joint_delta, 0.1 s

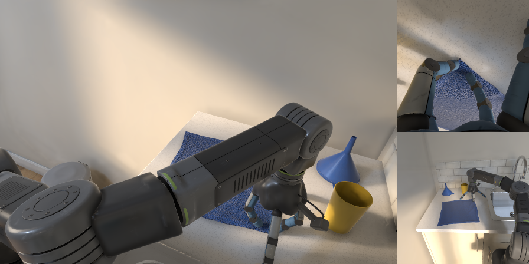R joints -73 -70 -90 73 109 -96 50, 252 -527 927, 0 0 -100, -14 99 0, 23, tips 0 -20 146, 114 0 129, 0 19 146, -114 0 129. Camera -148 -508 1414, 76 31 -57, 41 -91 5

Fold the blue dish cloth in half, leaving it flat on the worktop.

R507499501514500504507480t500511495i498500502m500484492r502500502
